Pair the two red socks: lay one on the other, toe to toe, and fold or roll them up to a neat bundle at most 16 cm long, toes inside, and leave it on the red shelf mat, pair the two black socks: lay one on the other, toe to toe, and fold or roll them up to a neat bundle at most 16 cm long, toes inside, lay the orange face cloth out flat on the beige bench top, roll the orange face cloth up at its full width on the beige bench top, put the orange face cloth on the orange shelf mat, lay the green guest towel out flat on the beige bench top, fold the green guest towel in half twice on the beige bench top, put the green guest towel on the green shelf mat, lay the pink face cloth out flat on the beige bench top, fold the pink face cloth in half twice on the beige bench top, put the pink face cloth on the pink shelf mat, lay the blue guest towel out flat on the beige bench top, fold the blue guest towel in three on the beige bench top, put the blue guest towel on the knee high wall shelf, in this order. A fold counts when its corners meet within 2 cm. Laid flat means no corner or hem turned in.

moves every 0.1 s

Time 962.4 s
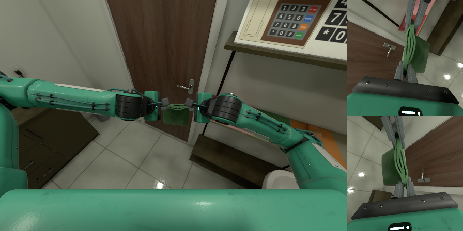C548 R514595348461563567504428569010e619602303 L490595349548562562496572431010e372548316 E500550

B532486434
B534485428
B536484424
B536484423
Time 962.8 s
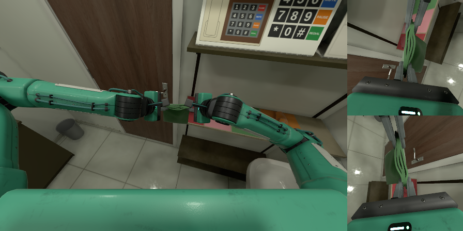C548 R514595347460563567504428569010e616602304 L490595349548562562496572431010e368547309 E500550

B535484425
B534485429
B531487435
B527489443
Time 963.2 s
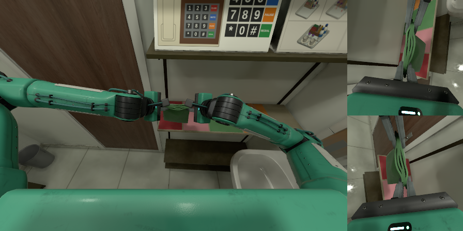C548 R514595347460563567504428570010e616602303 L490595348548562562496572431010e369547310 E500550

B522491454
B517493465
B510496478
B504498491
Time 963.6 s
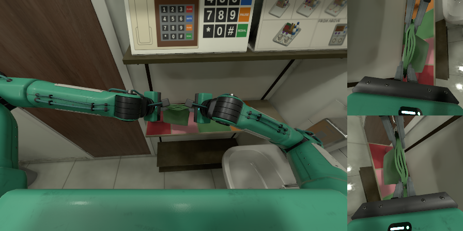C548 R514595347460563567504428570010e617602302 L489595348548562562496572431010e370547314 E500550

hold
hold
hold
hold
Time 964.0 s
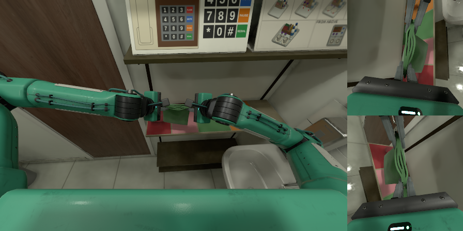C548 R514595347460563567504428569010e619602303 L490595349548562562496572431010e372547315 E500550

hold
hold
hold
hold
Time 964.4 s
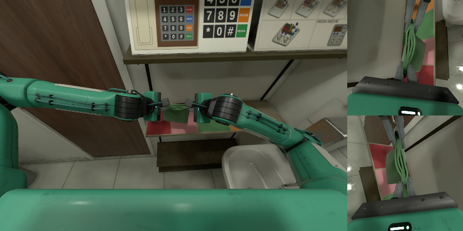C548 R514595347460563567504428569010e618602302 L490595348548562562496572431010e371547315 E500550

hold
hold
hold
hold
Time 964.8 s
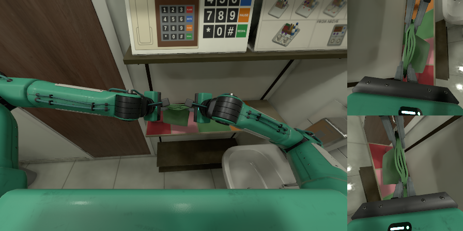C548 R514595347460563567504428569010e618602302 L490595349548562562496572431010e371547315 E500550

hold
hold
hold
hold
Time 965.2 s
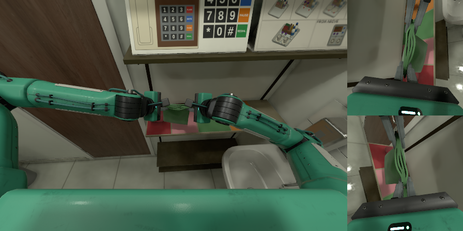C548 R514595347460563567504428569010e618602302 L490595349548562562496572431010e371547315 E500550

hold
hold
hold
hold
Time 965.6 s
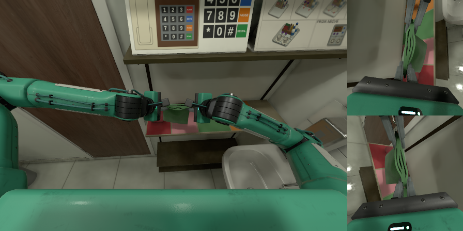C548 R514595347460563567504428569010e618602302 L490595349548562562496572431010e371547315 E500550

hold
hold
hold
hold
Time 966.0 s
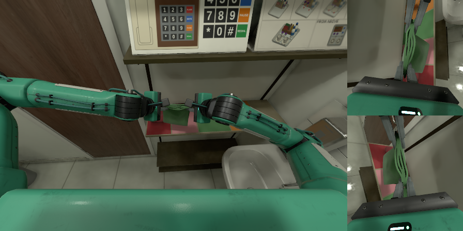C548 R514595347460563567504428569010e618602302 L490595349548562562496572431010e371547315 E500550

hold
hold
hold
hold
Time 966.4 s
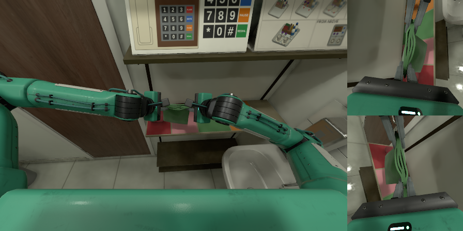C548 R514595347460563567504428569010e618602302 L490595349548562562496572431010e371547315 E500550

hold
hold
hold
hold
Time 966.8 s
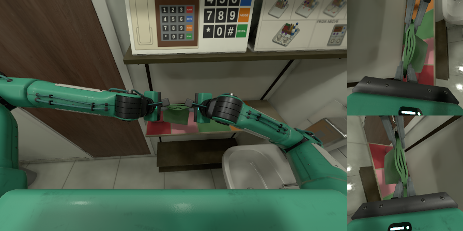C548 R514595347460563567504428569010e618602302 L490595349548562562496572431010e371547315 E500550

R510500506501500500500 L510500505501499501500
R520501514501499500500 L521501512501498501500
R527501517501498500500 L527501515501498501500
R527501516 L526500515502497501500
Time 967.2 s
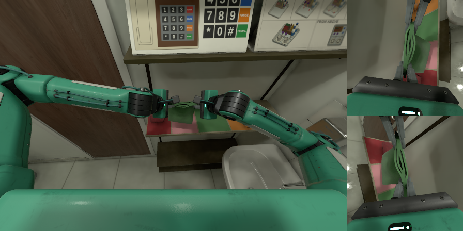C548 R521596352460562567502427569010e626599297 L497596353546562564497573431010e380548321 E500550

R525501516502499500500 L525500514502497501500
R523500516502498500500 L523500513502497500500
R523500516502498500500 L522501513502498500500e529501514
R524500516502499500500e517490483 L523501514502498501500e528500513
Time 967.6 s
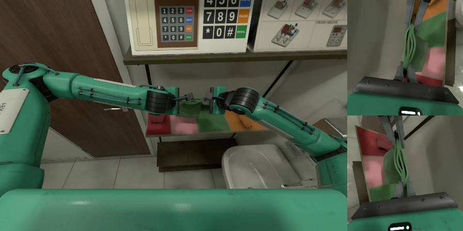C548 R533597361458561567500426567010e635596288 L509597361542561567500574433010e392550328 E500550

R524500515502499500500 L523501515502497501500e528501512
R524501516502498500500 L523501514501497500500e528503510
R524499517e512489486 L523499515502497500500e528502510
R524500516501499500500e511488486 L523500515502497501500e529503509
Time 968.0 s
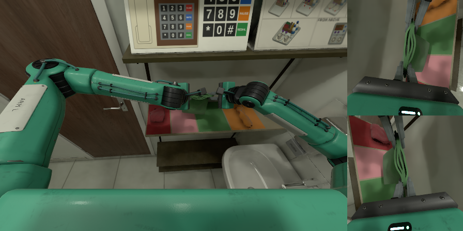C548 R542596367456560567498425566010e641590282 L518596367539560570502575434010e404549333 E500550

R523501516502499500500 L522501515502497501500e527503508
R522502516502498500500 L521503515502498501500e527504507
R520501518502499499500e504494495 L520502517502498500500e525504505
R519503519502501499500 L519503518502499500500e523505504
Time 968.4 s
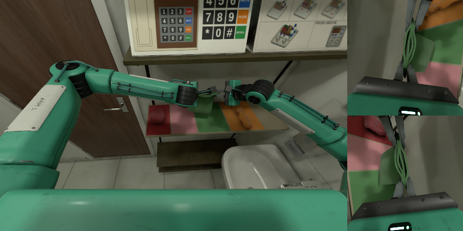C548 R553599376455559567496423564010e644586278 L529599375536559572504577436010e416551336 E500550

R518506519503501499500e501503499 L518506518502499501500e523507504
R518502520503501500500 L518503520503499501500e523505504
R519503519503501500500e500497499 L518503519e523505503
R518506518 L518506517503500500500e522507502
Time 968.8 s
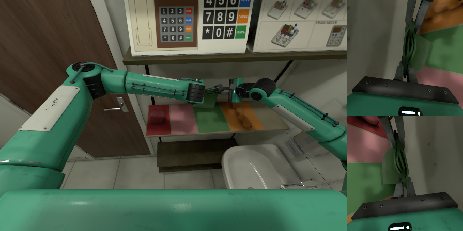C548 R561601384456557570497422562010e645586277 L536601383534558574503578438010e426553337 E500550

R518505518502501499500 L518505519503499500500
R518503519503501499500 L517503520503499501500
R518505520503501499500 L518505519
R517504518 L516504517502500500500
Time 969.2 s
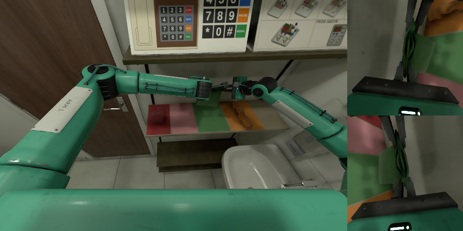C548 R569604393457555572496420560010e644586277 L545603392533556576503580440010e435555337 E500550

R510501511502501500500 L509502509502499500500
L502500502
R499498498 L498499498501500500500
hold
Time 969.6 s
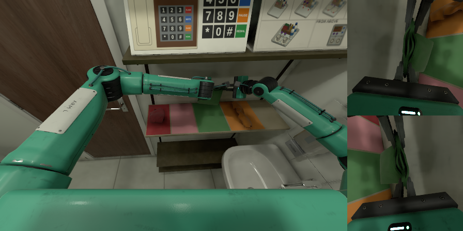C548 R572604396458554573497419559010e644587278 L547604395533555577503581441010e439557337 E500550

hold
L499499499501500500500
hold
R499498499
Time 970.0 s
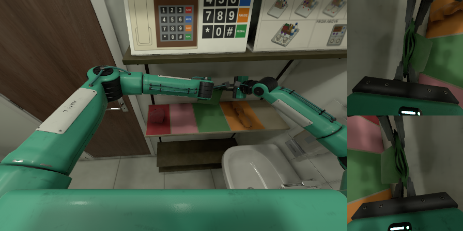C548 R572604396458555572497419559010e644587278 L548604395533555577503581441010e439557337 E500550

hold
hold
hold
R499498499
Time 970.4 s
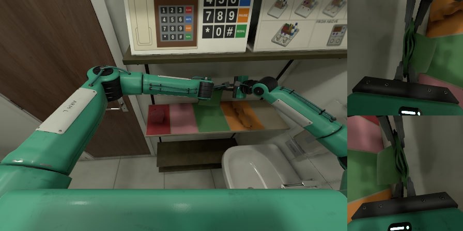C548 R572604396458555572497419559010e644587278 L548604395533555577503581441010e439557337 E500550

hold
hold
hold
hold
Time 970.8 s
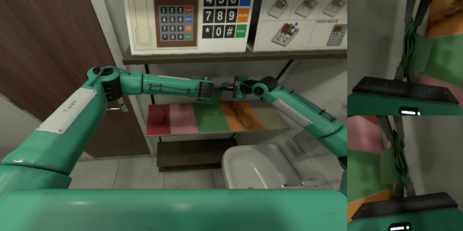C548 R572604396458555572497419559010e644587278 L548604395533555577503581441010e439557337 E500550

hold
hold
hold
hold
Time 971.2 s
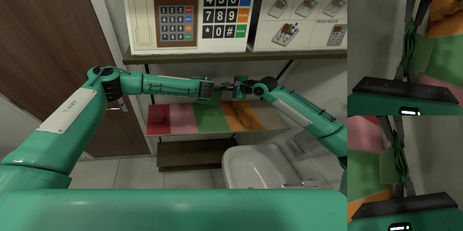C548 R572604396458555572497419559010e644587278 L548604395533555577503581441010e439557337 E500550

hold
hold
hold
hold
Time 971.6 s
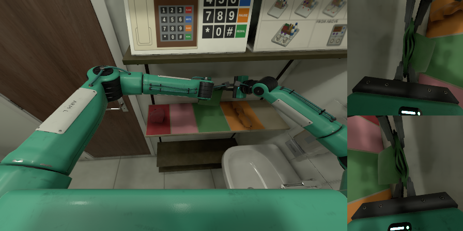C548 R572604396458555572497419559010e644587278 L548604395533555577503581441010e439557337 E500550

hold
hold
hold
hold
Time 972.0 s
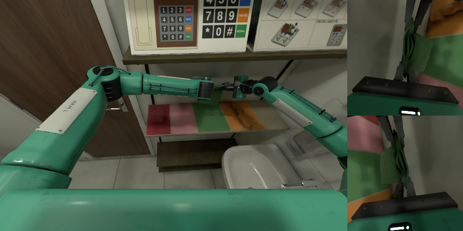C548 R572604396458555572497419559010e644587278 L548604395533555577503581441010e439557337 E500550

hold
hold
hold
hold
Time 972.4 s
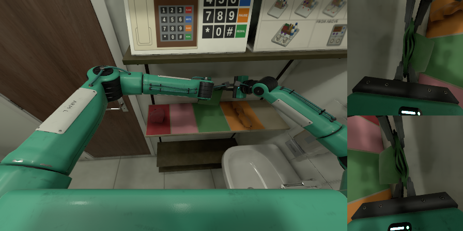C548 R572604396458555572497419559010e644587278 L548604395533555577503581441010e439557337 E500550

hold
hold
hold
hold
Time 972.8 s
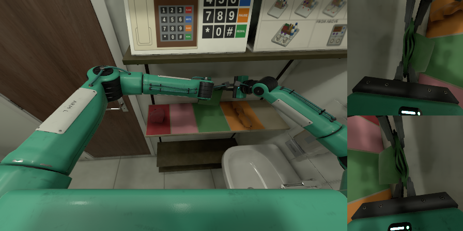C548 R572604396458555572497419559010e644587278 L548604395533555577503581441010e439557337 E500550

hold
hold
hold
hold
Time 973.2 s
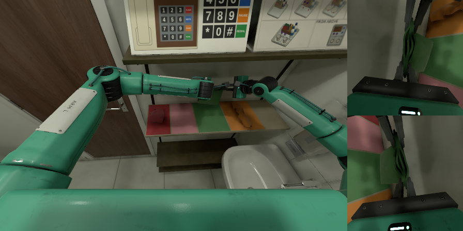C548 R572604396458555572497419559010e644587278 L548604395533555577503581441010e439557337 E500550

hold
hold
hold
hold
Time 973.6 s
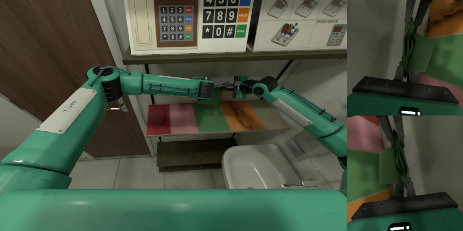C548 R572604396458555572497419559010e644587278 L548604395533555577503581441010e439557337 E500550

hold
hold
hold
hold
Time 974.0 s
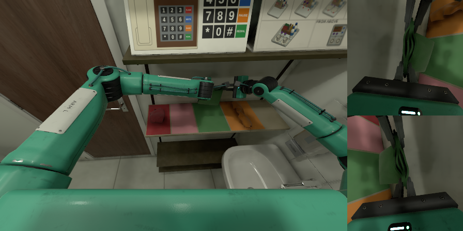C548 R572604396458555572497419559010e644587278 L548604395533555577503581441010e439557337 E500550

hold
hold
R499507498 L499507498
R500515496 L499515496
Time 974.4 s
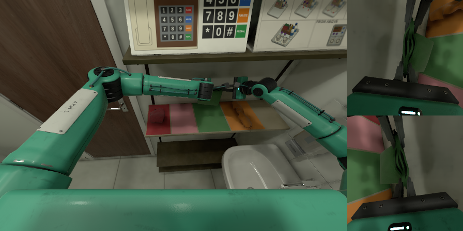C548 R572607396458555572497419559010e644587278 L548607394533555577503581441010e439557337 E500550

R500516494501500500500 L499516494
R500513492502500500500 L499513492502500500500e503508499
R499511490 L499511490e503506500
R499511487502500500500 L499510487502499500500
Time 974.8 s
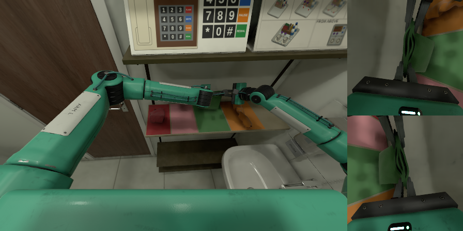C548 R572612393458554573497418558010e645587274 L548612391533554578503582442010e439560337 E500550

R499511486 L499512486
R500510485502500500500 L500511485502500500500
R499513483 L500514483
R500514483502500500500 L500513483502500500500
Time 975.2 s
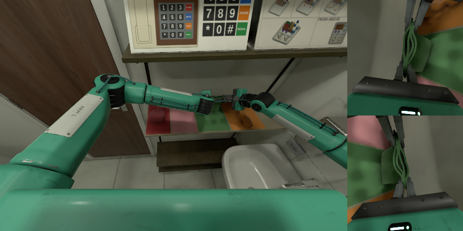C548 R572617387458552574497417556010e647588269 L548617385533552579503583444010e440564337 E500550

R500514484 L499513484
R499513485 L499513485
R499512486 L499512487
R500512488 L499513488e504507498
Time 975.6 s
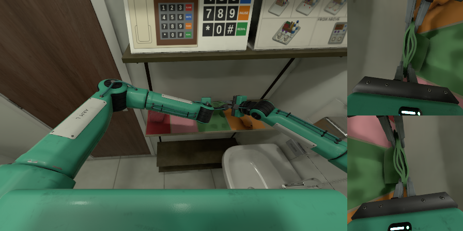C548 R573623381457551574497417556010e649589264 L548624379532552579504583444010e441569336 E500550

R500512488 L500512488
R500512488 L500512488
R500513488 L499513487
R500513488 L499512489
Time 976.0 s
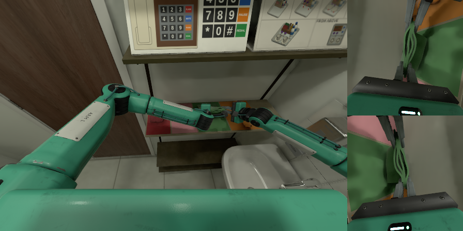C548 R573630376457551574497417556010e649590260 L549630374533552579503583444010e442573335 E500550

R500513488 L499513489
R499513489 L499514489
R499513489 L500513489
R499512489 L500512490
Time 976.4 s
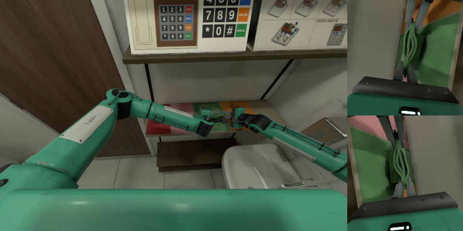C548 R573637372458551574497417556010e650591257 L549637370533552579503583444010e443578334 E500550

R500507493 L499507493
hold
R499499499
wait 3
R499498498
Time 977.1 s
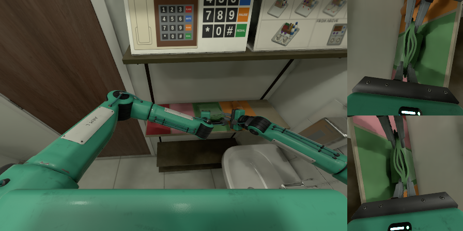C548 R573638371457551574497417556010e650591255 L549638369533552579503583444010e443580334 E500550

L498498499
hold
hold
hold
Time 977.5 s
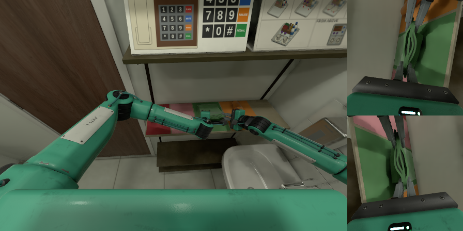C548 R573638371457551574497417556010e650591255 L549638369533552579503583444010e443579334 E500550

R499502493 L499501494e503499500
R500504488 L500504489
R500505486 L500506486
R500506487 L500506486
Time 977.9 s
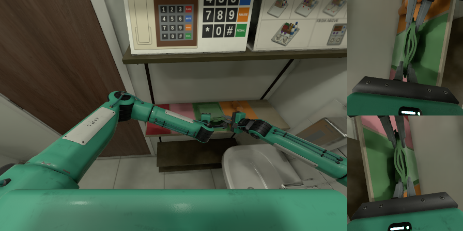C548 R574640367458552574497417556010e650591253 L549640366533552579503583444010e444580334 E500550

R499507488 L499507487501500500500
R499507488 L499507489
R500508489502501500500 L500508489502500500500
R500509490 L500509489
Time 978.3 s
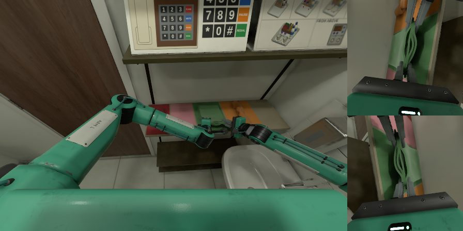C548 R574643363458551575497416555010e650592248 L549643361533551580503584445010e445584332 E500550

R500510490502500500500 L500510490502500500500
R500509491502500500500 L499509492503500500500
R499506495502500500500 L499506495
hold
